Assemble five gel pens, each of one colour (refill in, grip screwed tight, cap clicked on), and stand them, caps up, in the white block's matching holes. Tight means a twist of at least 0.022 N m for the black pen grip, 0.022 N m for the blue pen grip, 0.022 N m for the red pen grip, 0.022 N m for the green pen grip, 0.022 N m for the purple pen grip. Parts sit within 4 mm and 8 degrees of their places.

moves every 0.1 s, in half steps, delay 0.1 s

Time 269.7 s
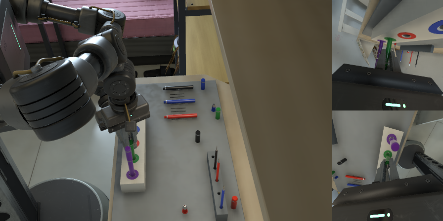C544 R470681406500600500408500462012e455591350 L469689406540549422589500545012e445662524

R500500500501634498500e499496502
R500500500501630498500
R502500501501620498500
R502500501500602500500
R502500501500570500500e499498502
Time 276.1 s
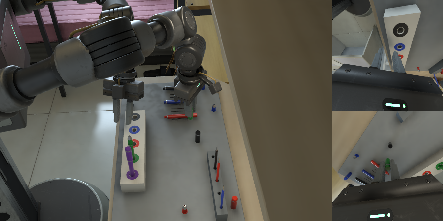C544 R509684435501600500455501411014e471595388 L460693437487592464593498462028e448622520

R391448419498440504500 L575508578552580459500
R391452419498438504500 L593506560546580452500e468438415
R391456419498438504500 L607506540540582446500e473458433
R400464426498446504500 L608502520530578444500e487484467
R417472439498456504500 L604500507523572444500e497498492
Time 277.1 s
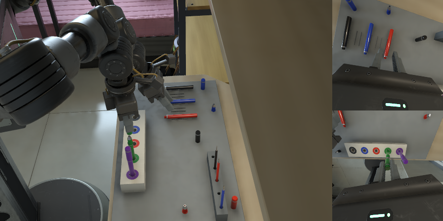C544 R470667406501600500529500404014e448581349 L497695455547588503506500400028e443606503

hold
hold
hold
R500506500 L499510502
R500514500 L499522502e508524506
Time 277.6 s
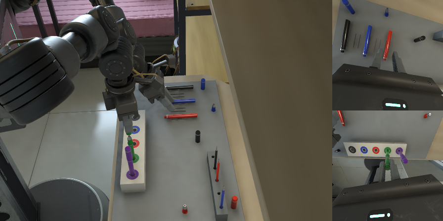C544 R470667406500600500529500404014e448581350 L498695455549587502504500400028e443607504

R498526499 L498542499500502500500e516552512
R500534500 L500552500e519566516
R500538500 L499550502499502502500e514556512
R499536502 L499536502500502500472
R497528501 L497520501
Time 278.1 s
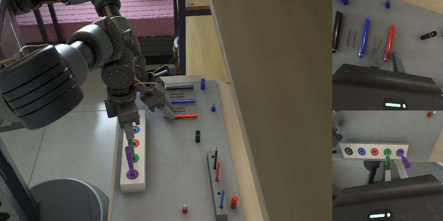C544 R470674406500600500529500404014e451584350 L498705455548588501503500400028e446618506

R498518499 L498508499
R498512499
R500512500 L500502500
hold
R501512498
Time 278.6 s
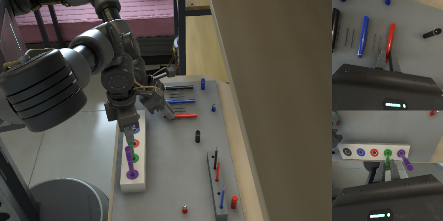C544 R470677406501600500529500404014e452586350 L497707455549587501502500400011e446620506

hold
hold
hold
R501508498 L502496501
R501506498502500501516 L500486500499498502500
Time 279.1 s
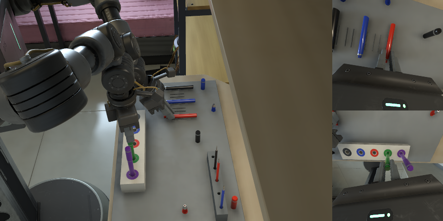C544 R470677406500600500529500404014e453587350 L497707455549587501502500400011e446620506

R503502499502498501500 L494470499498490508500
R509500500500494500500 L484454501496480516500
R531498509500482500500 L470444503492462530500
R559494516500466500500 L456436503489446541500e483452467
R592492521500448500500 L444438501484436550500e476440463
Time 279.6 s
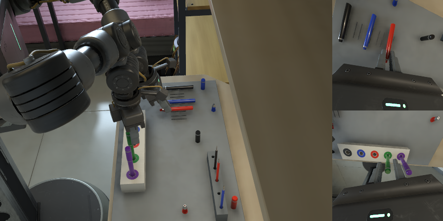C544 R474677407500600501536501407030e453587351 L493697455536593505520497402011e445615505

R617492516498432499492 L439436497479430552500e475434474
R631492500498424499500 L437438491472428551500e483448507
R636490482501420498500e530510548 L438438485466428546500e495460542
R631488460501420498500e526514537 L439442474459430542500e509486580
R622488438501418498500e523514534 L440446464454428540500
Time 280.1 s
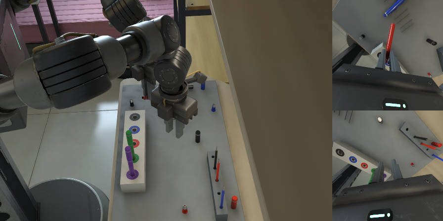C544 R503675407499600500582501443022e460588363 L479682453496600492572498431011e441602504

R606490421499422497500e520518523 L446456451450428533500
R589492415499428497500 L453464441447428525500
R564494425499444497500 L463474430445428517500
R541494444499462497500e512514508 L474484422441428511500
R520496470499480497500e509514500 L487498418440428504500
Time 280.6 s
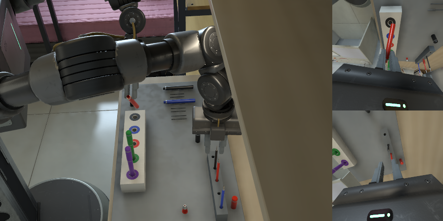C544 R525673389500600500600500497022e465591370 L467673439494585447599498485011e447615531

R508498488e504508497 L501506418439428497500e504642533
L510510425446434491500e499636511
R500500500500500500500 L513512437453442490500e494620486
L510508458467458490500e494584486
L503506475479474494500
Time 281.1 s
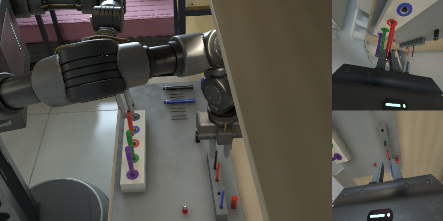C544 R526673386500600500600500503022e466593370 L468675422532555423593499538011e447645538

L503502490491488496500
R500498500
hold
hold
hold
R499508502 L499502502
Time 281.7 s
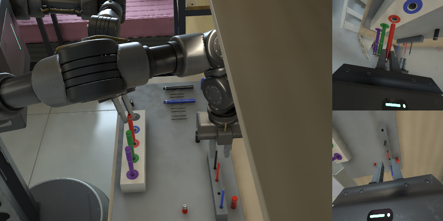C544 R526673386500600500600500503022e466593370 L469675420540549422589500545011e447652536

R499518502 L499504502
R499532502 L499512502501500503500
R502540501 L499518502
R500540500 L499528502
R499530502500500500478 L500536500
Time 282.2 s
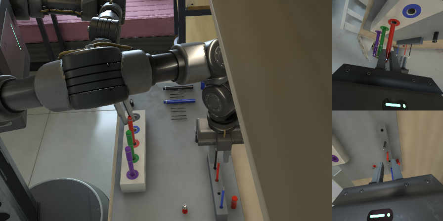C544 R526679386500600500600500503022e467596369 L468678420539550423589500545011e446653536

R499514502 L500540500
R499506502 L499538502
L499530502
L500520500
R500502500
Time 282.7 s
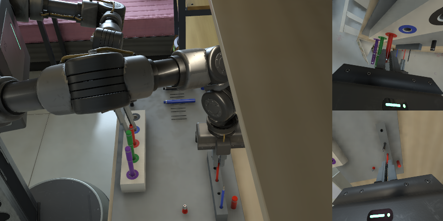C544 R526682387500600500600500503004e468598368 L468687420539550422589500545011e444661537

hold
hold
R500496500 L500500500500500500515
R500488500
R500470500
R500456500
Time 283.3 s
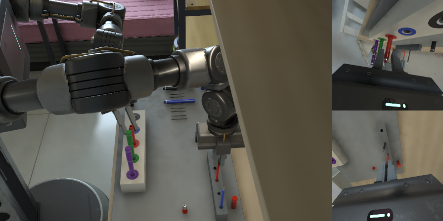C544 R527681387500600500600500503004e468598368 L469687420539550422589500545026e444662537

R499450502500498500500
R494454504500494500500
R479466512497482496500
R457476523495468491500
R429480541493448488500
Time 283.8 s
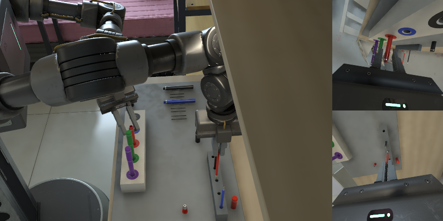C544 R525671387501600499600499508004e465592369 L469687420539550422589500545026e444662537

R404480555489436486500
R388478565489430490500
R381476568489426495500
R379470569492424503500e462452497
R377464568494426508500e462450508
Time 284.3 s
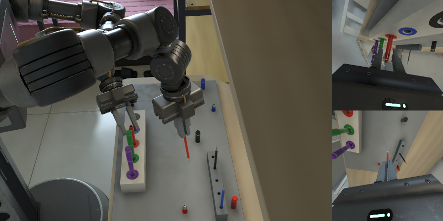C544 R503666400513599495582492557004e454582359 L468687420539550422589500545026e444662537

R380454568497428514500e464452514
R384450563500430518500e467458513
R402452554502438519500e471464513
R426460541503452517500
R456474525503470513500
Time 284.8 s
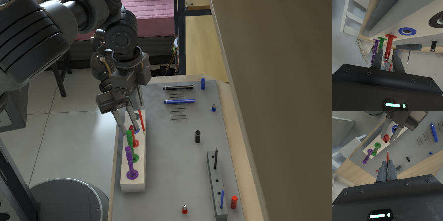C544 R475656416506600498536499593004e446571361 L468687420539550422589500545026e444662537

R479486514501486507500
R493496505500496504500
R498498504
hold
hold
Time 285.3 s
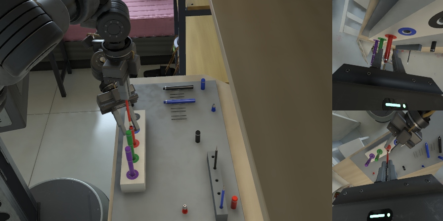C544 R469652419500600500523500597004e444569362 L469687420539550422589500545026e444662537

hold
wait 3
R500502500501500498500
R500504500
R500506500
R500508500
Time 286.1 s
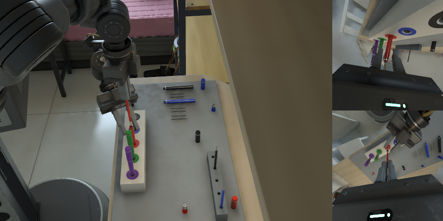C544 R469653419501600500523500597004e444569362 L469687420539550422589500545026e444662537

R499510502
R499510502
R498508499
R498506499
hold
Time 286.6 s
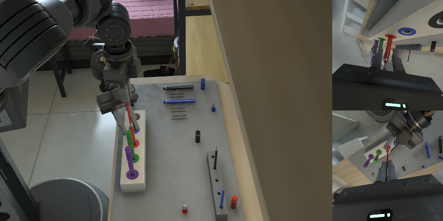C544 R469655420501600500523500597004e445570362 L469687420539550422589500545026e444662537

R500502500
hold
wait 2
R500508500
R500522500
R500544500
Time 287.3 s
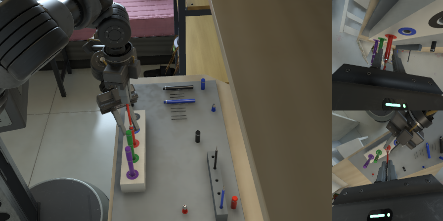C544 R469656420501600500523500597004e446570362 L469687420539550422589500545026e444662537

R500564500
R499580502e538538505
R500584500e538540508
R500574500e534536508
R500554500e527530504
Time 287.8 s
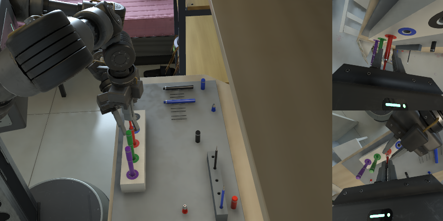C544 R469673419501600500523500597004e454578364 L469687420539550423589500545026e444662537

R499532502e517518502
R499514502e508508502
Re503502499
hold
R500500500
hold
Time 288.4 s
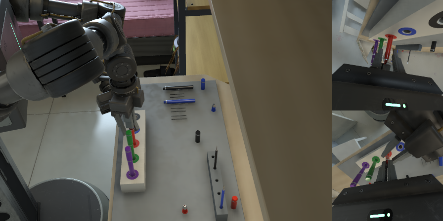C544 R469679420501600500523500597004e458582365 L469687420539550422589500545026e444662537

hold
R498500499500500500517 L500502500
R500498500 L500504500
R504494496500504500500 L499508497
R514486489500512500500 L499508497498500499500
R537482471500526500500e496516467 L499508497
R561480454502540501508 L501506498
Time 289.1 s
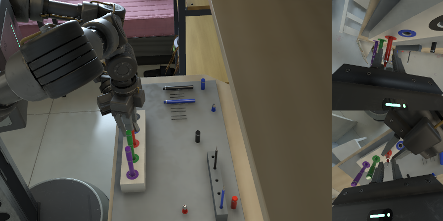C544 R470678419501600500526500596021e457582364 L469688420539549422589500545026e444663537

R581492431502550501500 L501504498
R593504412500556500500
R591522398498560499500
R585534392498562499500
R571548388498560499500
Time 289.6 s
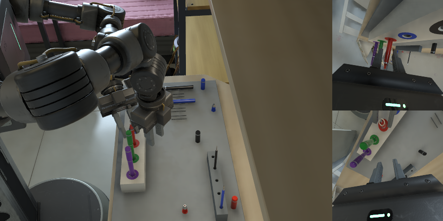C544 R489677402500600501563499578029e456590352 L469689419539549422589500545026e443664537

R560556387500560500500e496546458
R549564392498556499500
R536562404498550499500
R524548429498538499500
R514532453499526497500e497540474
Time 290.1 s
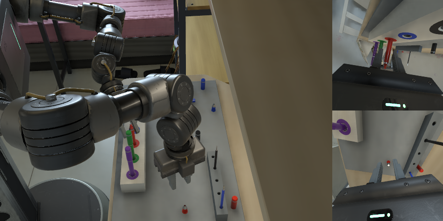C544 R503691376499600500592500540029e455601342 L469689419539549422589500545026e443664537

R506514479e499528484
R502506492
R500500500500500500500
hold
hold
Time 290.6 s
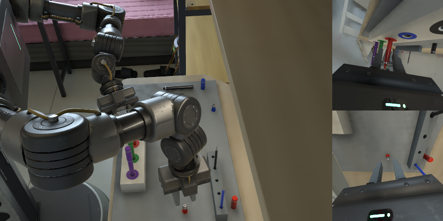C544 R505695369500600500596500529029e455607338 L469689419539549422589500545026e443664537

hold
R500510500
R500522500
R500540500
R500552500
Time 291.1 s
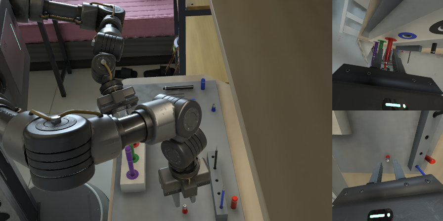C544 R505698369500600500596500529029e455608339 L469689419539549422589500545026e443664537

R499550502e512536499
R499536502500500500470e508532497
R499520502e504520497
Re501510498
R500502500
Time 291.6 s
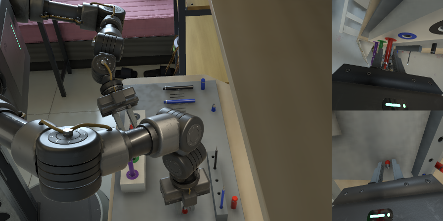C544 R505707369500600500596500529017e457615338 L469689419539549422589500545026e443664537

hold
R500500500
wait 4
R499494502
R495484506500496500500
R485466522500488500500
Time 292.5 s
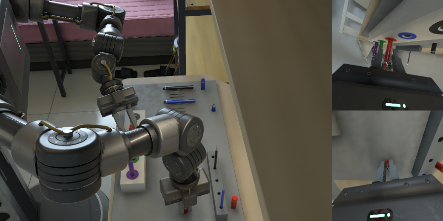C544 R505707369500600500596500529011e457615338 L469689419539549422589500545026e443664537

R472446539500476500500
R456428561500462500500
R444414577500452500500
R436410589499448502500
R434412592499446502500e497424538
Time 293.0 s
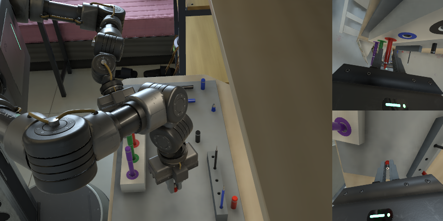C544 R497693380501600500586499550011e455607339 L469689419539549422589500545026e443664537

R432418596499444502500e493412550
R430418597499444502500e491416554
R426424600501444503500e494430557
R428430600501444503500e498436559
R435458591501446503500e503452557
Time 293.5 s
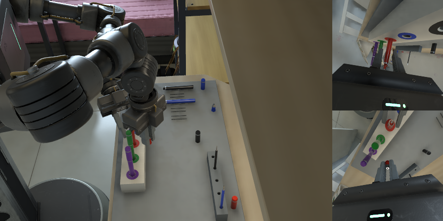C544 R481673403501600500555500584011e454589350 L469689420539549422589500545026e443664537

R445488575501448503500
R463526553501456503500
R481550529502466501500
R494552513502480501500
R498538504
